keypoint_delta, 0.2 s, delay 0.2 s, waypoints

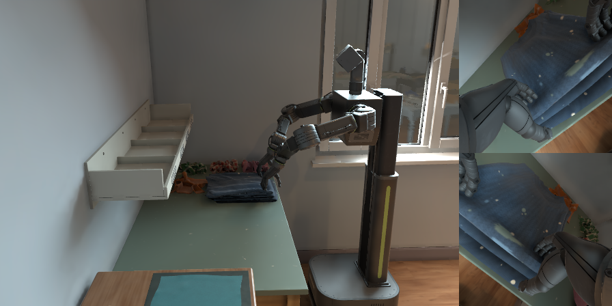R 189 800 2078, 20 98 0, -98 20 -2, 59, tips 13 3 104, 18 75 105, 3 75 105, -10 76 102, -23 76 91. L 197 801 1897, 20 98 0, 98 -20 1, 59, tips 13 -3 105, 17 -75 105, 3 -75 105, -11 -76 102, -23 -77 91. Base. Camera 867, -1 31 95, 100 2 0

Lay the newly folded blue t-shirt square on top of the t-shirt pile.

R511496500467511500499496501t500508500i500492500m500493500r500493500l499494500 L511496500463512496504495499t500485500i500509500m500508500r500512500l500511501 B500500500
